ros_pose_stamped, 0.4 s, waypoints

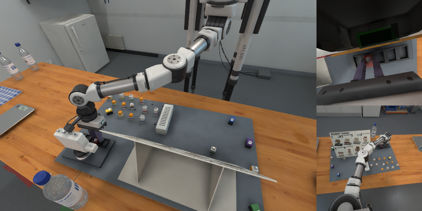R 856 -370 54, 18 3 -98, 14 -99 0, 20. Base. Camera 1060 67 591, -63 -34 -70, -40 91 -8
pose: {position: {x: 0.8560, y: -0.3697, z: 0.0541}, orientation: {x: -0.994, y: -0.067, z: -0.089, w: 0.008}}
gripper: {position: 0.0199}
base: {forward: 0.0000, left: 0.0000, turn_left: 0.000}

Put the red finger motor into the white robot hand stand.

pose: {position: {x: 0.8560, y: -0.3697, z: 0.0521}, orientation: {x: -0.994, y: -0.068, z: -0.089, w: 0.007}}
gripper: {position: 0.0349}
